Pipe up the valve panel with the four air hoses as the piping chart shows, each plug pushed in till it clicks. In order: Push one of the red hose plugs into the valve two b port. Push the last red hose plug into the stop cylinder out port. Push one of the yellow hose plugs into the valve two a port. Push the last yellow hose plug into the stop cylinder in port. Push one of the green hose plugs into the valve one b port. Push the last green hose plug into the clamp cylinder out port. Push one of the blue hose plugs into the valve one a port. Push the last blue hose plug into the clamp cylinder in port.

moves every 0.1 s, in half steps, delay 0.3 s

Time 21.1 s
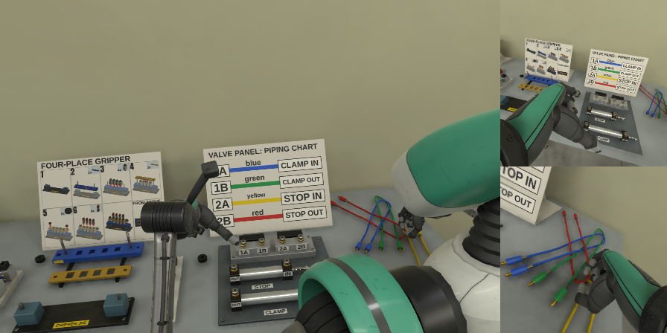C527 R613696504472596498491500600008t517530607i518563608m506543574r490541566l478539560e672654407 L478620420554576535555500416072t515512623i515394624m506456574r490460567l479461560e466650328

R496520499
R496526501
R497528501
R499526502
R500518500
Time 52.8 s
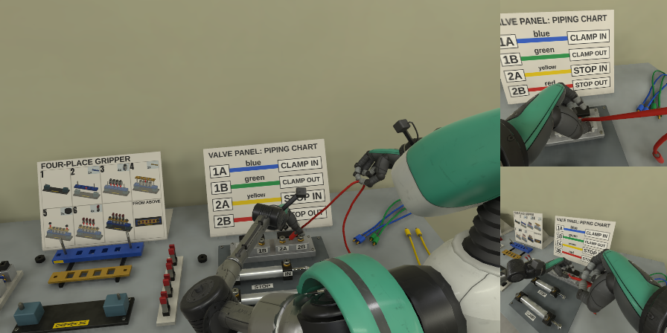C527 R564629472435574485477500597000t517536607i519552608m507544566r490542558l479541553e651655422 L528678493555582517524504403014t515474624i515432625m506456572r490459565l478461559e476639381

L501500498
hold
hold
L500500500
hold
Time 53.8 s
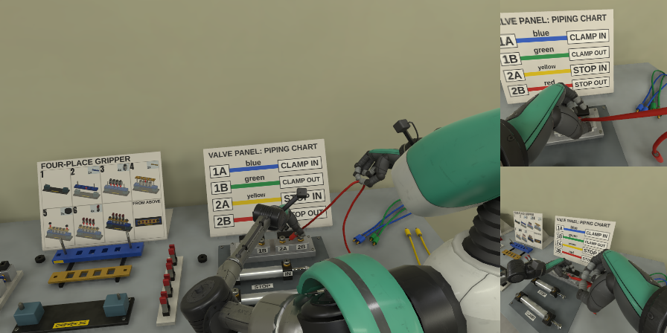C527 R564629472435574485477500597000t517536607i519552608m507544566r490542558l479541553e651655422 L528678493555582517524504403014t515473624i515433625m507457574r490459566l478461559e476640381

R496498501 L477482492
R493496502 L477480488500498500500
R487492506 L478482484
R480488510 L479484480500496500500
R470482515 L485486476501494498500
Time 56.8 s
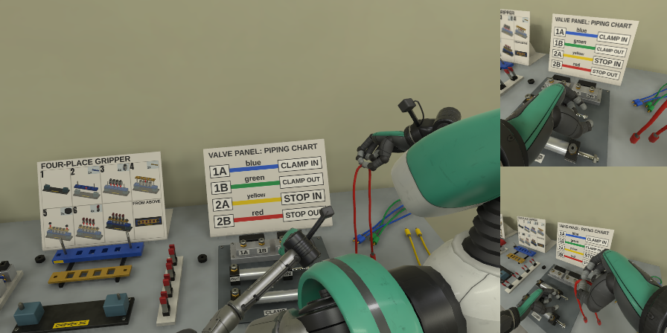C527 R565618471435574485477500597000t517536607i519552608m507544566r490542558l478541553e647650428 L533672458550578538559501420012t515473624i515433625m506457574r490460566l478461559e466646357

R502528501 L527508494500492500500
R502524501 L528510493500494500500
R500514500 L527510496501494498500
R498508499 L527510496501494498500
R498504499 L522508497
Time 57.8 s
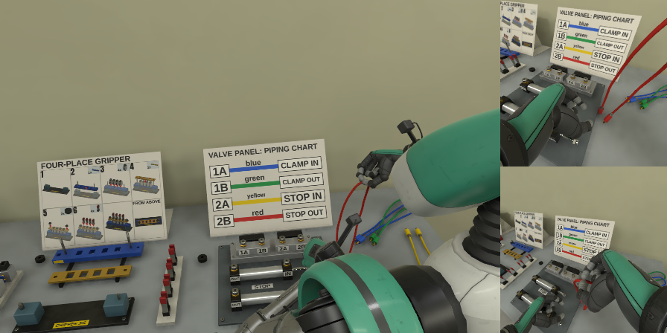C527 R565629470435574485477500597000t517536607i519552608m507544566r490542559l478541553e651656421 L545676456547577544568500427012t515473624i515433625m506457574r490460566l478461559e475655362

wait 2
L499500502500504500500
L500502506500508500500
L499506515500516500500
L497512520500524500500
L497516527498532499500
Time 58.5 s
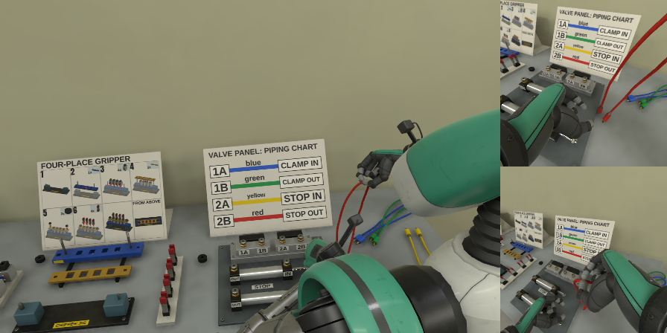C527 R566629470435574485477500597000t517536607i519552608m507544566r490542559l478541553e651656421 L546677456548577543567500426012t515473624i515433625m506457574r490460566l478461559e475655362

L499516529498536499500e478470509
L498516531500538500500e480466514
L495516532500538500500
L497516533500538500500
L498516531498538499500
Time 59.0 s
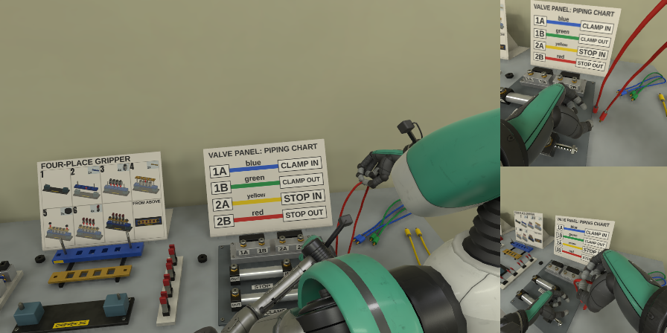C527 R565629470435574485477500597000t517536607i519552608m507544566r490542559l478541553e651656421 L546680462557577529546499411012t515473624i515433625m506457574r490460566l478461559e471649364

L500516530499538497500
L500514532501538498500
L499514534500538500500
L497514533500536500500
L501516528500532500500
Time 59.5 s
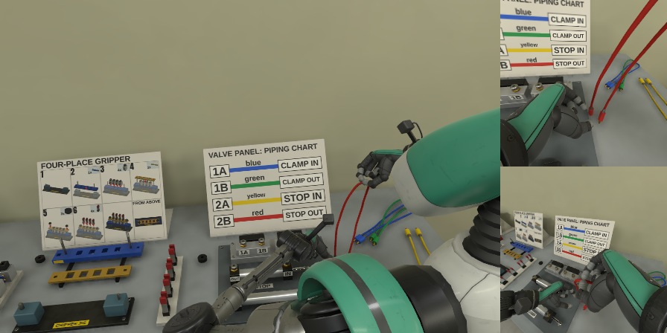C527 R565629470435574485477500597000t517536607i519552608m507544566r490542559l478541553e651656421 L547685469564577507513498401012t515473624i515433625m506457574r490460566l478461559e470641372

L507520523500528500500
L514524515500522500500
L519528506502514501500e525512519
L521528501e516508510
L520526496
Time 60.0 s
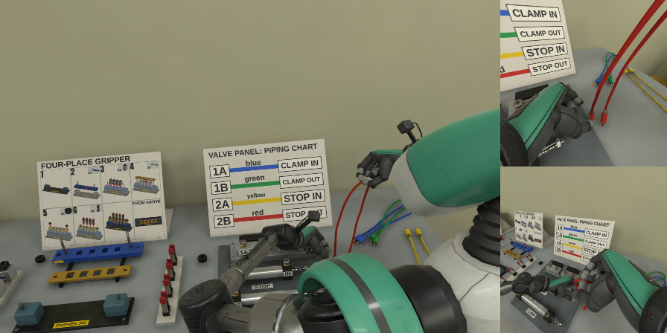C527 R565629470435574485477500597000t517536607i519552608m507544566r490542559l478541553e651656421 L547690476563576488484498401012t515473624i515433625m506457574r490460566l478461559e478641382

L515518494
L510512497
hold
hold
hold
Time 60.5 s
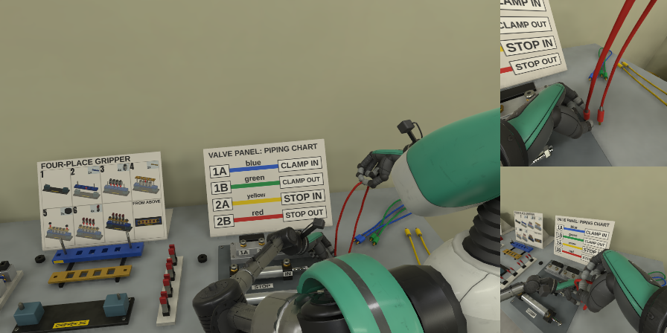C527 R565629470435574485477500597000t517536607i519552608m507544566r490542559l478541553e651656421 L552696475562577486480499402012t515473624i515433625m506457574r490460566l478461559e481643383

hold
hold
hold
L499498497
hold
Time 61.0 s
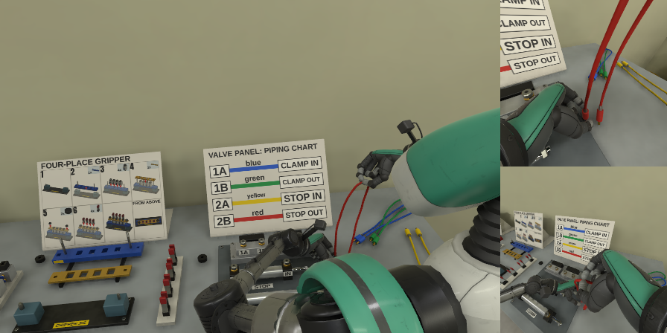C527 R565629470435574485477500597000t517536607i519552608m507544566r490542559l478541553e651656421 L552696475562577486480499402012t515473624i515433625m506457574r490460566l478461559e481643383

hold
hold
L499500504
L498500506t500496500i500503500
Lt500494500i500505500
hold
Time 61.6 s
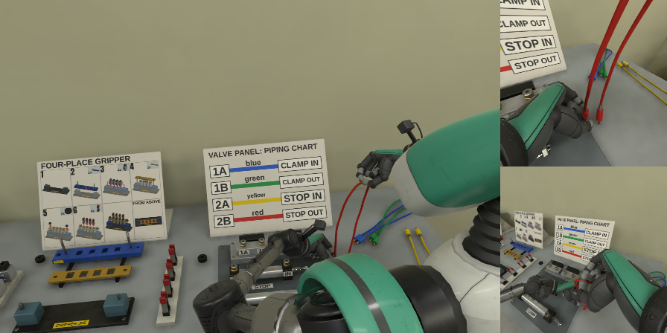C527 R565629470435574485477500597000t517536607i519552608m507544566r490542559l478541553e651656421 L552696475562577486480499402012t515473624i515433625m506457574r490460566l478461559e481643383

Lt500495500i501505500
Lt500495500i501505500
Lt500495500i501505500
Lt500495498i500506498m500500499r500500499
Lt501488495i502512495m500500497r500500497l501500498
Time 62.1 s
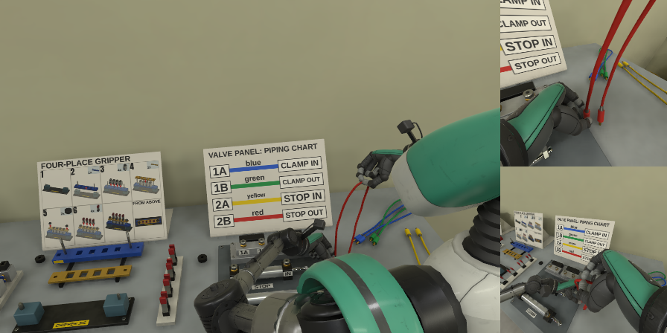C527 R565629470435574485477500597000t517536607i519552608m507544566r490542559l478541553e651656421 L552696476563577486480499402003t515466625i516439626m506457574r490460566l478461559e481643384

Lt502483493i503517493
Li503515494m500500497r500500497l501499497
Lt502483494i502516494m500500497r500500497
Lm500500497l501500498
Lm500500497r500500497l500500498
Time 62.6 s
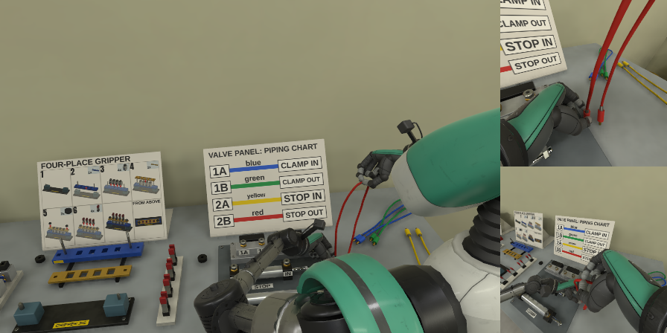C527 R565629470435574485477500597000t517536607i519552608m507544566r490542559l478541553e651656421 L552696476562577486480499402001t515465624i517441625m506457571r490460563l479460557e481643384

R500500500 L500498500
R496506501 L496490501m500500497r500499497l500500498
R492510504 L489478501
R492506504 L475460498m500500497r500499497l500499498
R495500502 L463444498499498502500
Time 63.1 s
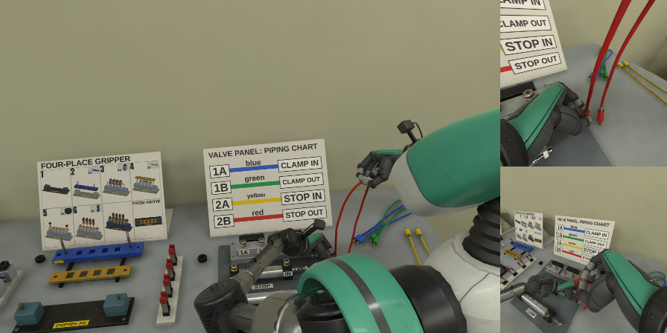C527 R565630471435574485477500597000t517536607i519552608m507544566r490542559l478541553e651657421 L552696476562577486480499402001t515465624i516441625m507456567r490460559l479460554e481643384

R496496501 L449430508501496504500m500499498r500499498
R496494501 L439424524502494507500m500499498r500499499l500499499
R497494501 L435432541502494507500
R497494501 L437444555502492507500e502462526
L448460560502494507500
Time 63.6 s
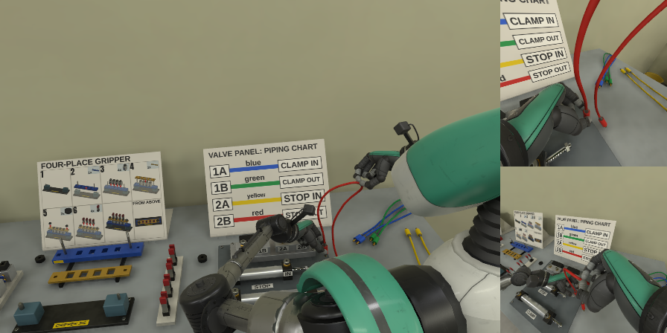C527 R564630471435574485477500597000t517536607i519552608m507544566r490542559l478541553e650657421 L542683477561578488482499402002t515465624i516441625m507456564r490458556l478459552e475638382

L459474558502494507500
L478494541502496505500
L492510523501496504500
R500500500 L501516509
L505514504
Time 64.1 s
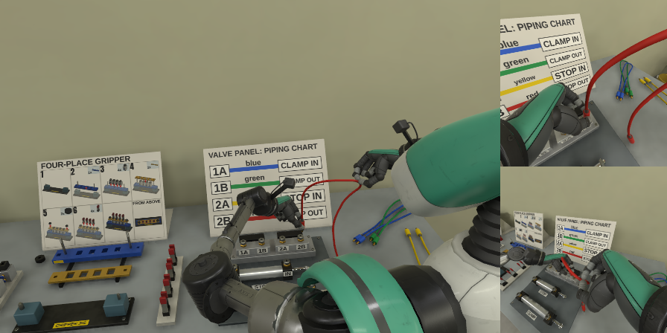C527 R563629472435574485477500597000t517536607i519552608m507544566r490542559l478541553e650656422 L528672492557582493488500401002t515465624i516441625m507455563r490458556l478458551e478630389

hold
hold
hold
hold
hold
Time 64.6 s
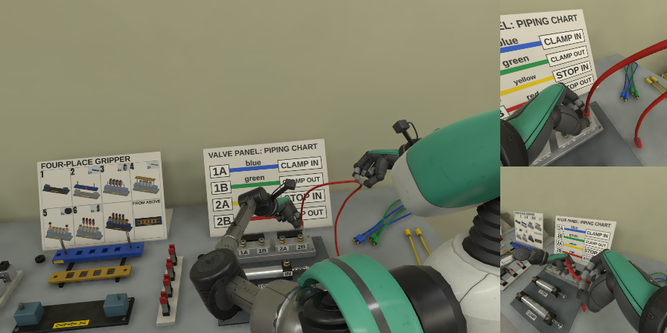C527 R563629472435574485477500597000t517536607i519552608m507544566r490542559l478541553e650656422 L529675494556583493489499401002t515465624i516441625m507455563r490458556l478458551e480631390

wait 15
Lt504483494r500499500
hold
hold
hold
hold
hold
hold
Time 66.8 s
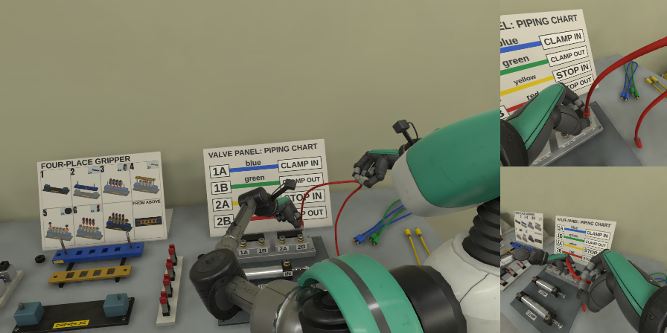C527 R563629472435574485477500597000t517536607i519552608m507544566r490542559l478541553e650656422 L529675494556583493489499401002t516465624i516441625m507455563r490457556l478458551e480631390

hold
hold
hold
Lt502483494
hold
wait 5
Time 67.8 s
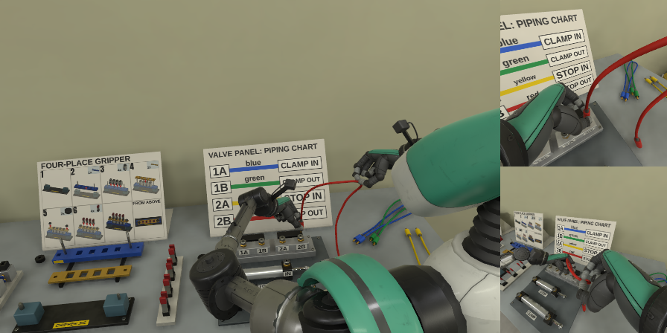C527 R563629472435574485477500597000t517536607i519552608m507544566r490542559l478541553e650656422 L529675494556583493489499401002t516465624i516441625m507455563r490457556l478458551e480631390

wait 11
L501500498
L499504497506500496500
L495506496511500493500
L495508496
L499508497
L501510498
L500510500
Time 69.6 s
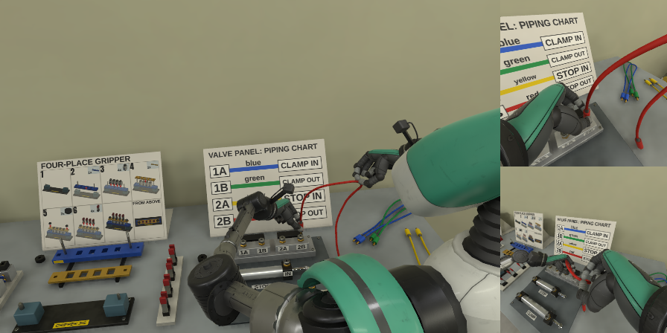C527 R563629472435574485477500597000t517536607i519552608m507544566r490542559l478541553e650656422 L528676493558581497489504401002t516465624i516441625m507455563r490457556l478458551e479633389

L500510500
L500510500t501484494
hold
hold
hold
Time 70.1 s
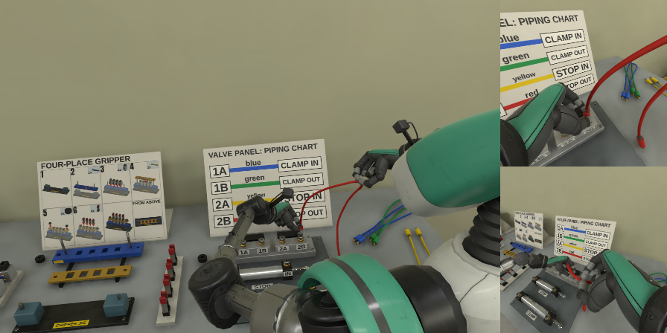C527 R563629472435574485477500597000t517536607i519552608m507544566r490542559l478541553e650656422 L528679493558581497489505401002t516465624i516441625m507455563r490457556l478458551e480634388

L500504500t502482494i503518493
hold
L500506500t502481493
L500508500
L498512499
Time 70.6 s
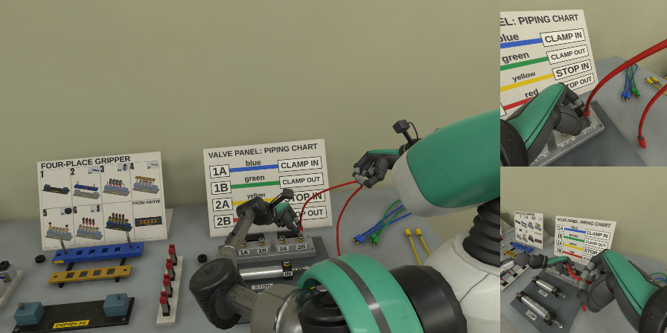C527 R563629472435574485477500597000t517536607i519552608m507544566r490542559l478541553e650656422 L528679493558581498489505401002t515465624i516441625m507455563r490457556l478458551e480635388

L499512497
L499514497
L499516497
L499518497
L499522497
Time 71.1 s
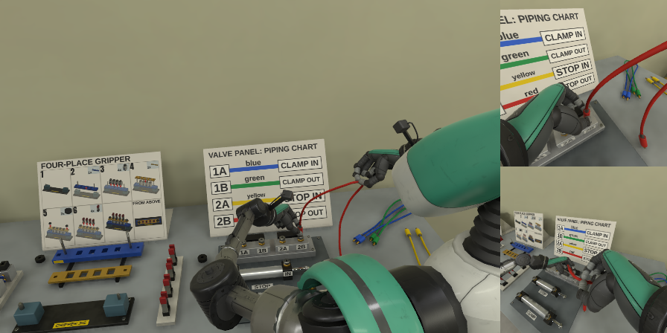C527 R563629471435574485477500597000t517536607i519552608m507544566r490542559l478541553e650656422 L528680493559581498490505401001t516465624i516441625m507455563r490457556l478458551e480635388

L499522497
hold
hold
hold
L499500502500500500500
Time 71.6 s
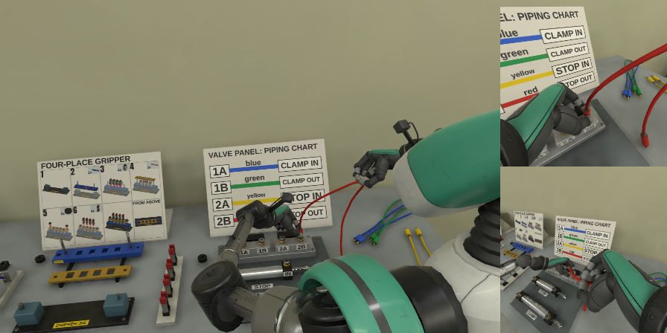C527 R564629471435574485477500597000t517536607i519552608m507544566r490542559l478541553e650656422 L528682493559581498489505401001t517464624i516441625m507455563r490457556l478458551e481636388

Lt499482494i503519493
hold
hold
L500500500
hold
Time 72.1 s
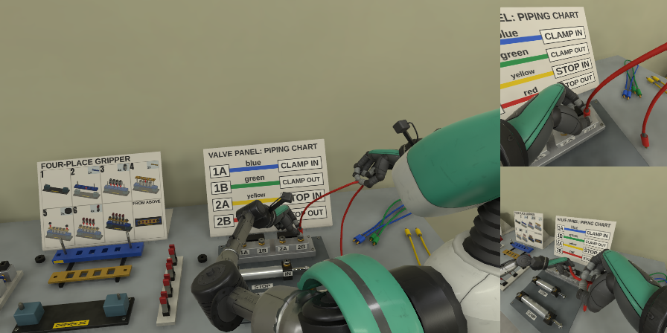C527 R563629471435574485477500597000t517536607i519552608m507544566r490542559l478541553e650656422 L528682493559581498490505401002t516465624i516441625m507455563r490457556l478458551e481636388

hold
hold
hold
Lt500490497i502510497
Lt500501500i500501500
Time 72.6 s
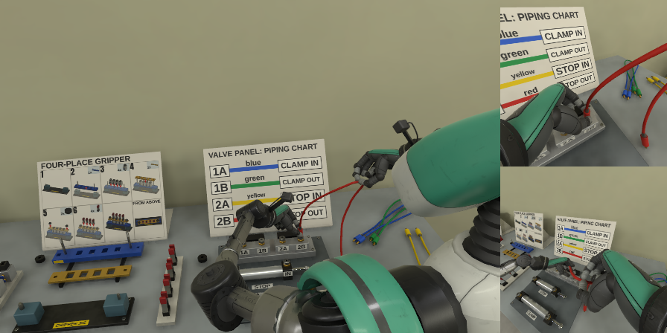C527 R563629471435574485477500597000t517536607i519552608m507544566r490542559l478541553e650656422 L528682493559581498490505401001t516465624i516441625m507455563r490457556l478458551e480636388

Li500499500
Lt500501500i500499500
Lt500502500i500498500
Lt500502500i500497500
Lt499506500i499495500m500500503r500501502l501502502
Lt499505500m500501504r500502506l501502503
Lm500501508r500501505l501502506
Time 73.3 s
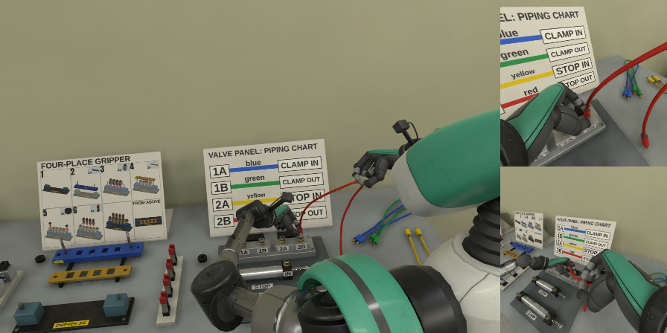C527 R563629472435574485477500597000t517536607i519552608m507544566r490542559l478541553e650656422 L528682493559581498490505401005t516467625i516439626m507455563r490457556l478458551e480636388

Lr500501503
L496498499r500500502l500501503
L493498496m499500502r500500502l500500502
L485484495497500501500m499500502r500500502l500500502
L480458497m500500502r500500502
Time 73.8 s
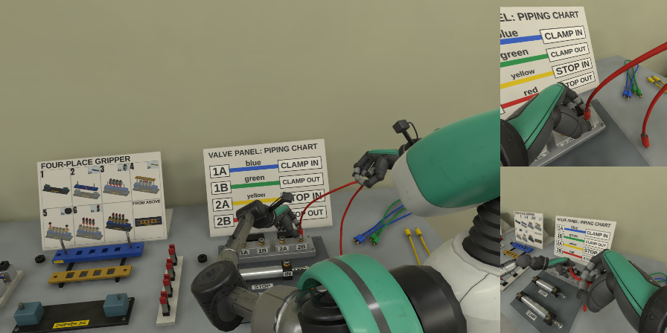C527 R563629472435574485477500597000t517536607i519552608m507544566r490542559l478541553e650656422 L528682494559581498489505401013t515473625i515433626m507457571r490459562l479461557e480636388

L477426499496500501500m500500502r500500502l500500501
L480406495492498499500
L487394494490498499500r500501501
L494394492488496498500e485444507
L508406484488496498500
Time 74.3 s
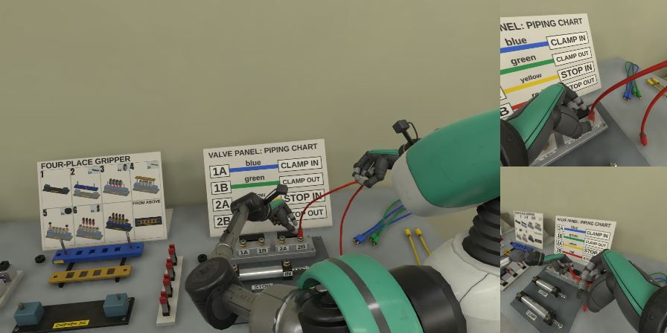C527 R563629472435574485477500597000t517536607i519552608m507544566r490542559l478541553e650656422 L524671493558581496490503401013t515473625i515433626m506457573r490459565l479461559e476630387

L520430471486496497500
L538464456486498497500
L556496441488498498500
L568518430488496498500
L572528425486496497500e479502476
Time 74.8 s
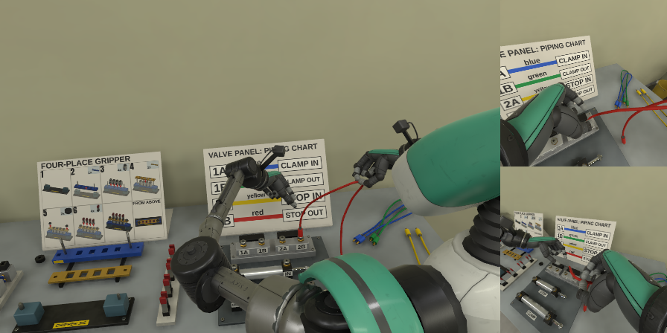C527 R563629472435574485477500597000t517536607i519552608m507544566r490542559l478541553e650656422 L524649489560580490493493400013t515473625i515433626m506457574r490460566l478461559e473621387

L574532424486498497500
L576532426486498497500
L576532426486498497500
L574532424487496500500
L575532422487496500500
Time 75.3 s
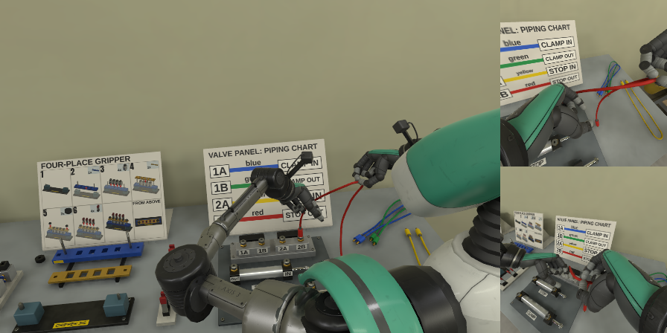C527 R563629472435574485477500597000t517536607i519552608m507544566r490542559l478541553e650656422 L543654469562577483497481402013t515473625i515433626m506457574r490460566l478461559e467621380

L578530425486496497500e505508504
L567530438486498497500
L549530462488498498500
L519536494486496497500
L488540530486496497500
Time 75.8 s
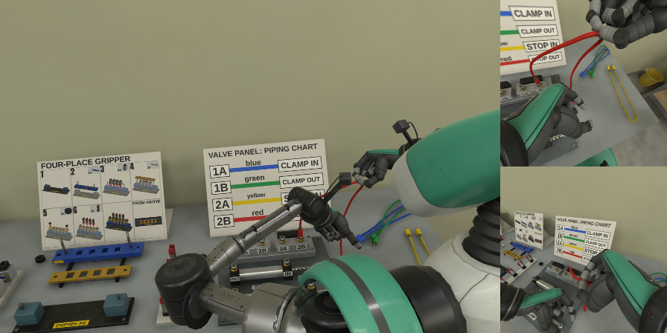C527 R563629471435574485477500597000t517536607i519552608m507544566r490542559l478541553e650656422 L561661450563574477500471404013t515473625i515433626m506457574r490460566l478461559e467624380

L461542559488496498500
L446542577488496498500
L439544585487496500500
L439544587487496500500
L443542582490496499500e541508535
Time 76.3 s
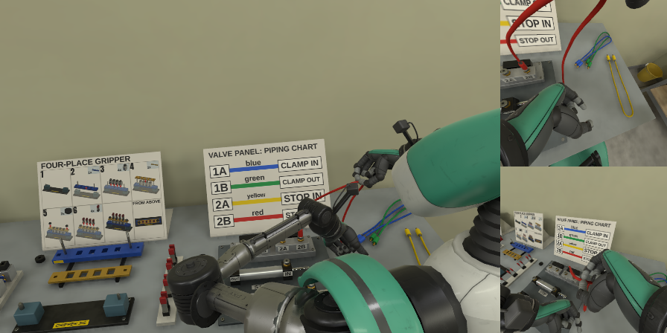C527 R563629472435574485477500597000t517536607i519552608m507544566r490542559l478541553e650656422 L562672453566569470502459409013t515473625i515433626m506457574r490460566l478461559e472628384

L448542573490496499500e545506536
L462540557492496499500
L483538537496496501500
L498528518497498501500
L508518503
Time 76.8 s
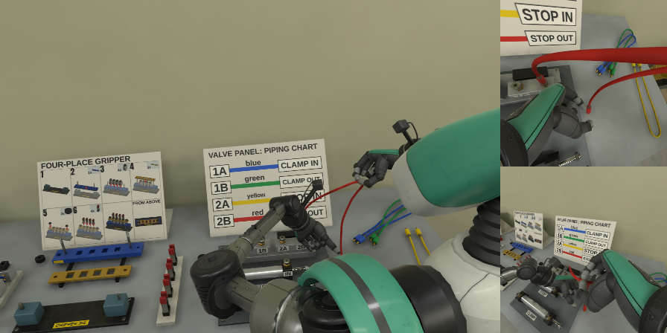C527 R563629472435574485477500597000t517536607i519552608m507544566r490542559l478541553e650656422 L548683474568564464504448415013t515473625i515433626m506457574r490460566l478461559e484631393

L507510498
hold
hold
hold
hold
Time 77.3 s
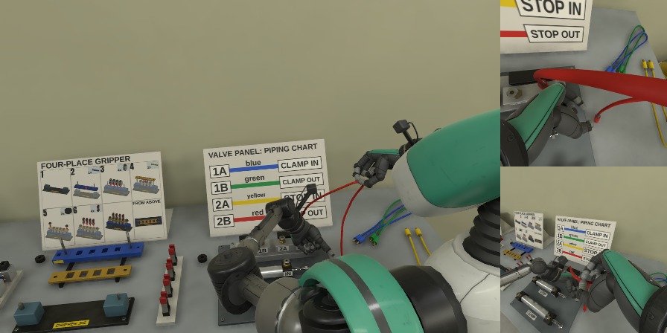C527 R563629471435574485477500597000t517536607i519552608m507544566r490542559l478541553e650656422 L548689477568564463505447416013t515473625i515433626m506457574r490460566l478461559e487633394

hold
L500498494499496502500
L500494487501490504500
L499492478500484506500
L500488468499478508500
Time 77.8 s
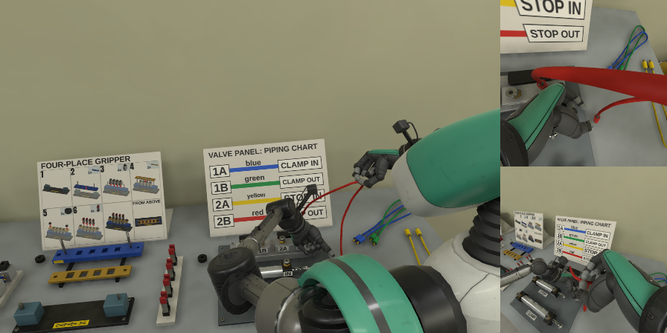C527 R563629472435574485477500597000t517536607i519552608m507544566r490542559l478541553e650656422 L548689477568564464505447416013t515473625i515433626m506457574r490460566l478461559e487633394

L501484460500472513500
L501482454499466515500
L502486458499464515500e467472480
L504492470498466512500e482476492
L508500490498466512500
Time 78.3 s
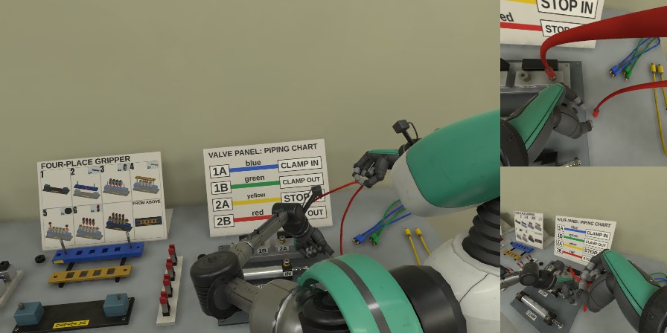C527 R563629472435574485477500597000t517536607i519552608m507544566r490542559l478541553e650656422 L548686470568570477526448418013t515473625i515433626m506457574r490460566l478461559e476629387

L512510508497466514500
L516518520500468513500
L519524525501472511500
L521528520499480508500
L523530514498488506500
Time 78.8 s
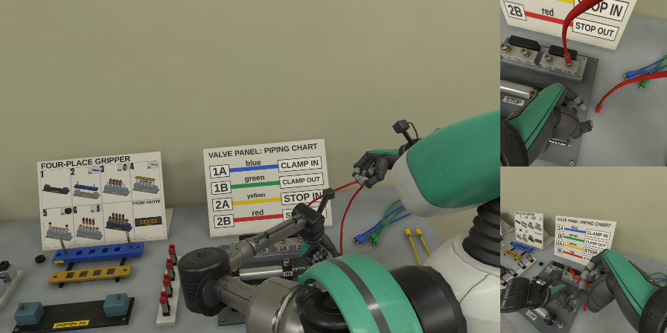C527 R563629472435574485477500597000t517536607i519552608m507544566r490542559l478541553e650656422 L550687467563578498556453432013t515473625i515433626m506457574r490460566l478461559e477626389

L521530507
L518528502
L515520499
L509512499
L504504501
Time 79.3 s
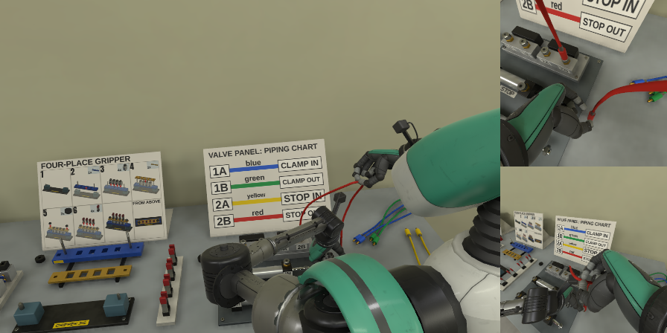C527 R563629472435574485477500597000t517536607i519552608m507544566r490542559l478541553e650656422 L555694472558581505567456440013t515473625i515433626m506457574r490460566l478461559e485630394

hold
hold
hold
hold
hold
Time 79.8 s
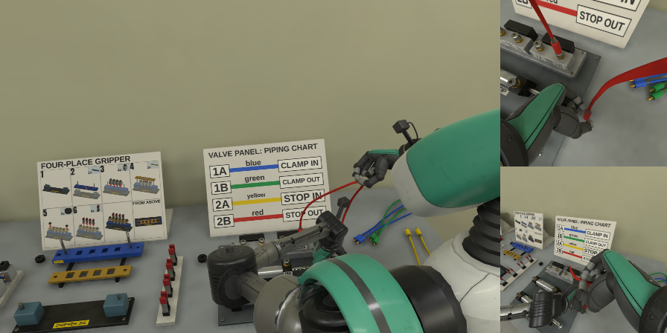C527 R563629472435574485477500597000t517536607i519552608m507544566r490542559l478541553e650656422 L556697472558581505567456440013t515473625i515433626m506457574r490460566l478461559e486631394

L502500501t500497500i501504500
Lt500494500i501506500
Li501506500
Lt500495500i500506500
Lt500495500i500506500
Lt500499499i500502499
Lt500493497i501508497m500500499
Lt501486495i502514494m500500497r500500497l501500497
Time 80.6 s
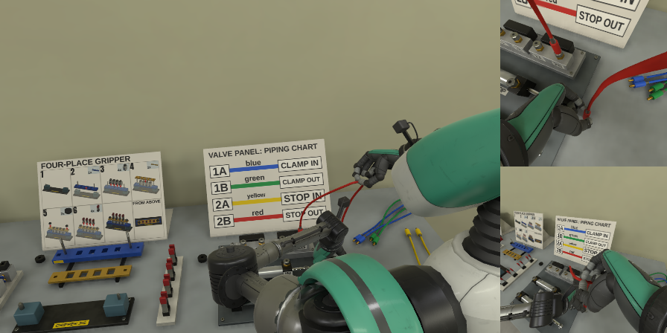C527 R563629472435574485477500597000t517536607i519552608m507544566r490542559l478541553e650656422 L557697472558581505567456440004t515468625i516439626m506457574r490460566l478461559e486631395

Lt502482494i503517494
Lm500500497r500500497
Lm500500497r500500497l501500497
Lm500500497
Lm500500497r500500497
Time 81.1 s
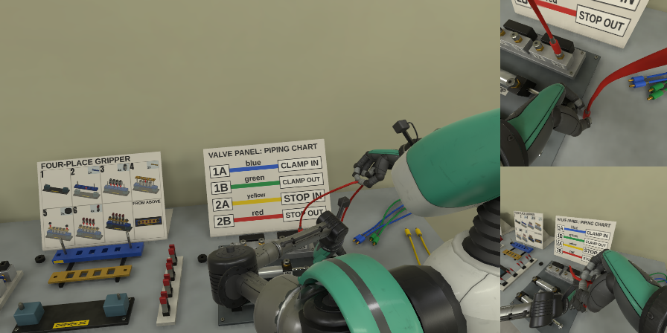C527 R563629472435574485477500597000t517536607i519552608m507544566r490542559l478541553e650656422 L557697472558581505567456440002t515466624i516442625m506457572r491460563l479461557e486631395

Lm500500497r499500497l500500498
Rt500501499i500501499m500500502r500499501l501499501
Rt500493500i499511500m500499505r500498503l500500502 Lm500500497r500499498l500499498
Rt500488500i498517499m500500505r500499503l500499505
Rt500489499i498515500m500501504l500500503
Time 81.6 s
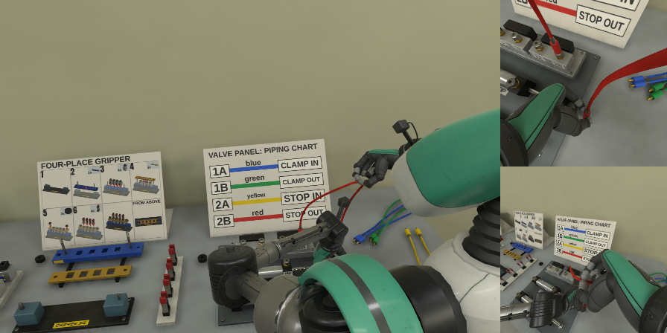C527 R563629472435574485477500597000t517536607i519552608m507544566r490542559l478541553e650656422 L557697472558581505567456440002t515466624i516442626m506456567r491460559l479461554e486631395

Rt500493500m500500504r500500502 Lm500499498r499499499l500499499
Ri499503500r500500502l500500501
Rt500498500r500500502
Rr500500502 Lr500498499l500499499
Rr500500502
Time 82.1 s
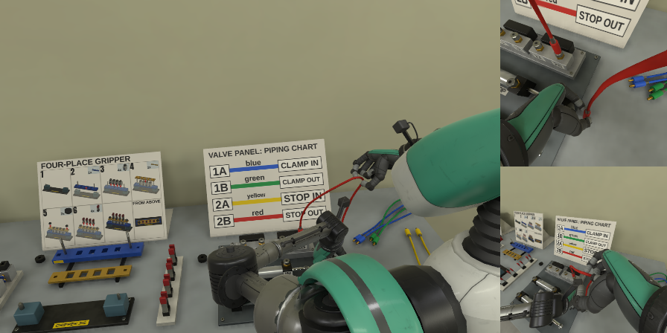C527 R563629472435574485477500597017t517525606i517570608m507544573r490541563l478540557e650656422 L557697472558581505567456440002t515466624i516442626m506456564r490459557l479459552e486631395

R501498498l501499501
R504492499
R508484501 L500496500
R520468503 L500490500
R531458502 L496480499502500501500e493486502
R547460497 L484468503504502501500e482480496
